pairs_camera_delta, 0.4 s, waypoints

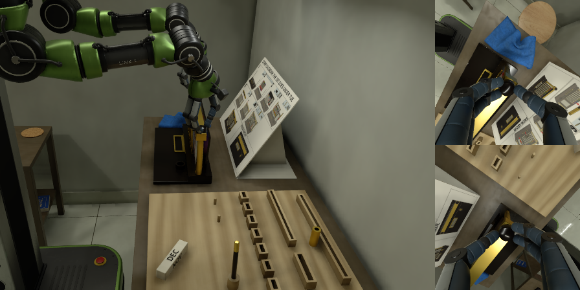R -43 -53 1004, -7 87 48, -68 31 -67, 21, tips 0 -22 144, 12 15 146, -12 16 146. L -85 -210 1282, -7 88 48, 79 -24 56, 17, tips 0 19 144, 12 -15 146, -12 -16 146. Base. Camera 1423, 7 -87 -48

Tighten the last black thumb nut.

R: position x=+0 y=+1 z=+1 rotation rx=+0.0 ry=+0.1 rz=+0.1 grip=+2 thumb thumb_x=+0 thumb_y=+0 thumb_z=+0 index index_x=+0 index_y=+1 index_z=+0 middle middle_x=+0 middle_y=+1 middle_z=+0 | L: position x=+0 y=+1 z=+0 rotation rx=-0.4 ry=+4.3 rz=+2.4 grip=-15 thumb thumb_x=+0 thumb_y=-18 thumb_z=-7 index index_x=+0 index_y=+12 index_z=-4 middle middle_x=+0 middle_y=+14 middle_z=-6 | base forward=+0 left=+0 turn_left=+0.0
